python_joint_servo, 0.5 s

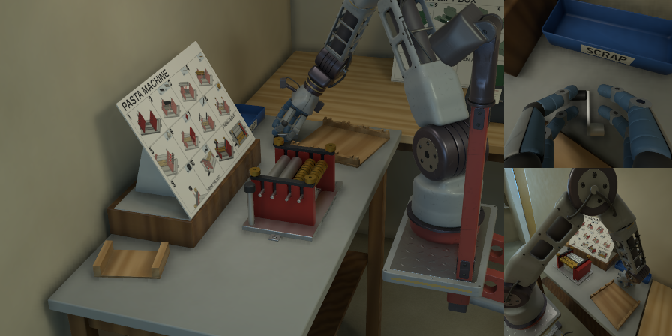R joints 44 32 114 66 34 -29, 813 -308 28, 55 18 -81, 31 -95 1, 29, tips 18 -22 147, 18 22 147, -18 23 147, -18 -23 147. Torso joints 302. Base. Camera 144 1614 976, 33 -82 -46, -94 -35 -5
arm.servo_j([0.772, 0.560, 1.983, 1.144, 0.597, -0.500])
arm.gripper.move(0.029)
arm.move_thumb(0.018, -0.022, 0.147)
arm.move_index(0.018, 0.022, 0.147)
arm.move_middle(-0.018, 0.023, 0.147)
arm.move_ring(-0.018, -0.023, 0.147)
torso.move(0.302)
base.move(0.000, 0.000, 0.000)

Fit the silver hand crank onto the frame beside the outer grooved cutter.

arm.servo_j([0.745, 0.540, 1.898, 0.853, 0.676, -0.443])
arm.move_thumb(0.018, -0.022, 0.146)
arm.move_index(0.018, 0.022, 0.146)
